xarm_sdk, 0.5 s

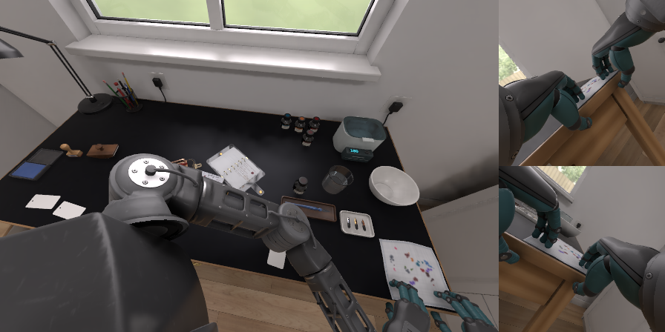R 649 -161 -5, 31 47 -83, 46 69 56, 40, tips 15 22 123, 21 76 125, 4 78 124, -12 75 122. L 552 -115 -5, 49 30 -82, -69 -44 -57, 45, tips 15 -19 124, 21 -78 125, 4 -79 125, -13 -74 121. Base. Camera 181 66 582, 16 52 -84, 95 -30 0
right.set_servo_cartesian([649.0, -161.5, -4.8, 145.7, 0.0, 146.6])
right.set_gripper_position(356)
right.move_thumb(14.9, 21.6, 123.2)
right.move_index(20.7, 75.8, 124.8)
right.move_middle(4.0, 77.9, 124.2)
right.move_ring(-12.5, 74.8, 121.6)
left.set_servo_cartesian([552.2, -114.7, -5.3, -145.1, -0.1, -58.0])
left.set_gripper_position(395)
left.move_thumb(15.4, -18.9, 124.2)
left.move_index(20.9, -77.8, 125.5)
left.move_middle(4.0, -79.3, 125.0)
left.move_ring(-12.6, -73.6, 121.5)
base.move(0.0, 0.0, 0.0)

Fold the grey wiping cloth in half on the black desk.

right.set_servo_cartesian([646.5, -165.7, -2.2, 146.0, -0.2, 146.6])
right.set_gripper_position(263)
right.move_thumb(15.3, 27.0, 123.6)
right.move_index(20.3, 70.1, 124.6)
right.move_middle(4.0, 73.5, 124.7)
right.move_ring(-12.5, 69.7, 121.6)
left.set_servo_cartesian([552.7, -121.1, -2.9, -145.5, 0.0, -58.0])
left.set_gripper_position(263)
left.move_thumb(14.6, -24.5, 124.5)
left.move_index(20.9, -71.3, 125.0)
left.move_middle(4.0, -67.9, 125.0)
left.move_ring(-12.6, -67.9, 121.4)
base.move(-0.1, 0.0, 0.0)
